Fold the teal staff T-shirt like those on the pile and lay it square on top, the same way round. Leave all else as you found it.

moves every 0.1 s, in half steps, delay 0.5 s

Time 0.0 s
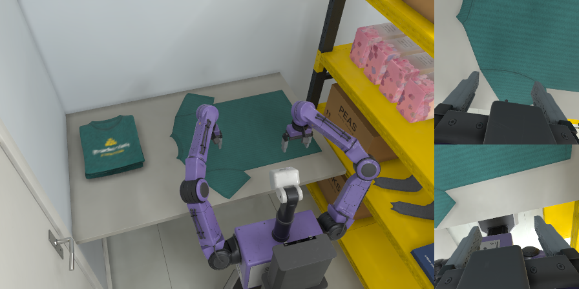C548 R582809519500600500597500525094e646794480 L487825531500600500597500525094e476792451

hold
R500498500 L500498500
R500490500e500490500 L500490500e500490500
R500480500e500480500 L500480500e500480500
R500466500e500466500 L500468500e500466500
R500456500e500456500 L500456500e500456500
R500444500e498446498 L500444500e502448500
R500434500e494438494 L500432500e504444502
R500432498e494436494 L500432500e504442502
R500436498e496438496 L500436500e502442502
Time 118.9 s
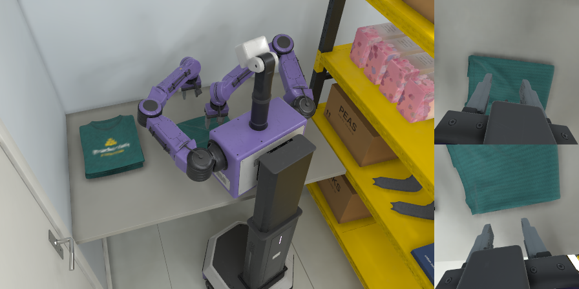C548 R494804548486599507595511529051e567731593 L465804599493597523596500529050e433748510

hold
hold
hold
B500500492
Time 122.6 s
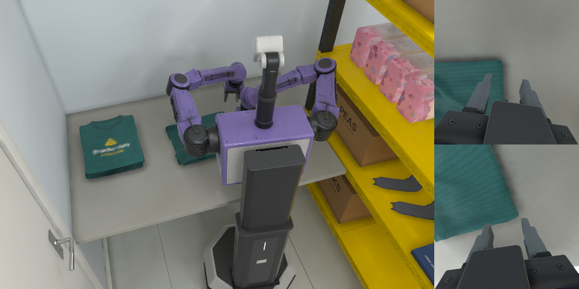C548 R527829563486599501598514515051e614752577 L514829616486597519598511515050e457754556

R496546502 L486544494498488504500
R498544500 L492544496
R498544500 L496544498e508526504
R500542500 L498542500
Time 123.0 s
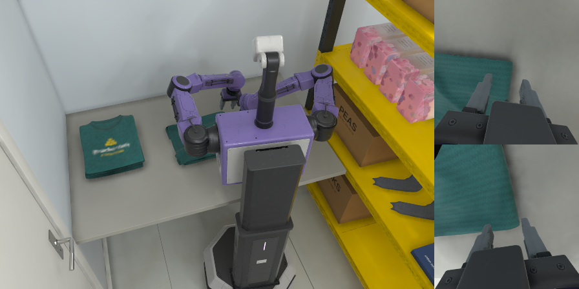C548 R526839563484599497595516527051e613758578 L510838614480597516595515527050e458757557

R500540500 L500540498
R500536500 L502536500
R500530498e500526498 L502530500
R500524498e500522498 L500524498
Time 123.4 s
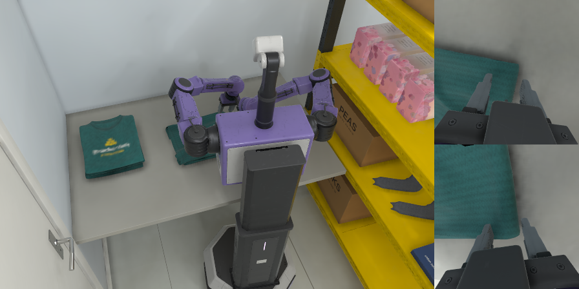C548 R525846563484599494593517533051e613764578 L507845613477596513593517533050e459760557

R500516500e500516498 L500516500
Re502504500
hold
hold
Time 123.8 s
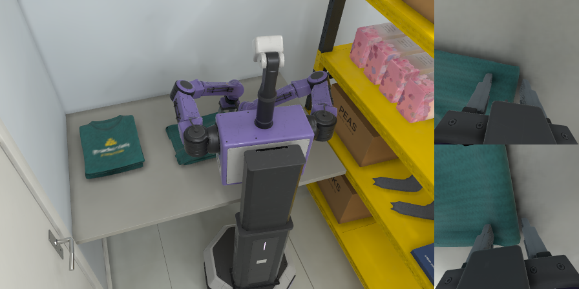C548 R525853563484599494593517533051e611768578 L507852613477596513593517533050e460763557

hold
hold
R498504500500500500494 L496506498500500500495
R496504498500500500489 L494504498500500500490
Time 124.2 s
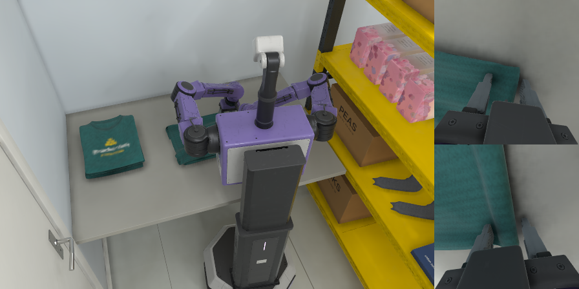C548 R525854563484599494593517533051e611770578 L507854613477596514593517533050e461765558

R494504498 L492504498
R492502498500500500493 L490502498500500502492
R492502498 L490502498
R494502498500500500495 L492502498500500500496
R494502498 L492502498
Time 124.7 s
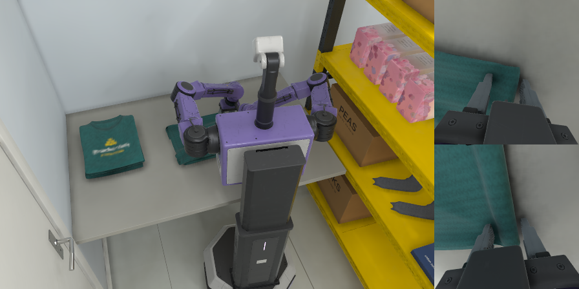C548 R525855563484599494593517533045e611770578 L507854613477596514593517533045e461765558

R494502498500500498495 L490502498500500500494e488504496
R492502498 L490502498
R492502498500500498493 L490502496500500500494
R492502498 L490502496
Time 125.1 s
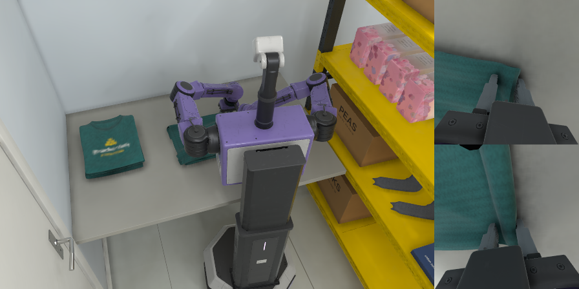C548 R524854563483598494593518533029e610770578 L506854613477596514593518533029e460764557

R492502496500500500494 L490502496500500500494
R492502496 L490502498
R492502496500500500493 L490504498500500500494
R492502498
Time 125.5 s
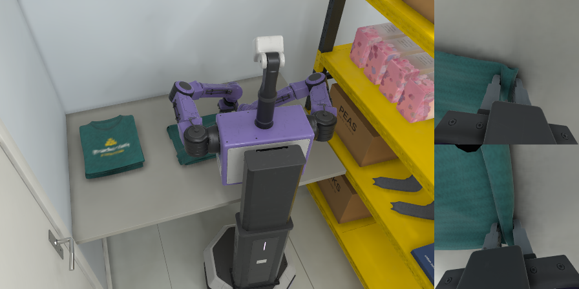C548 R523854562483598494593517533025e609770578 L505854612477596514593517533024e459765557

hold
L494506500
hold
R498504500500500500495 L494506500498500500495
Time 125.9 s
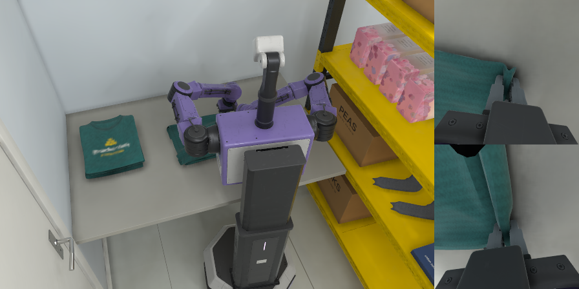C548 R522854562483598495593517533012e608770578 L504853612477596514593517533011e457764557

hold
R498506500500500500495 L496506502
R498506500500500500495
hold
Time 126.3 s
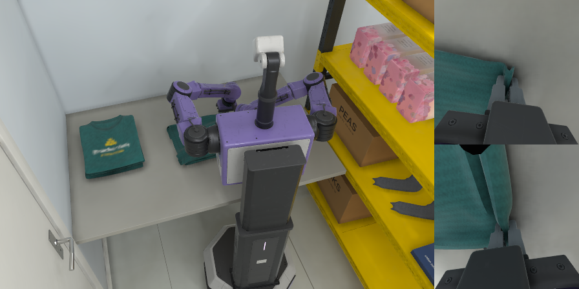C548 R521854562483598495593517533011e607770578 L504853612477596514593517533011e457764556

hold
hold
hold
hold
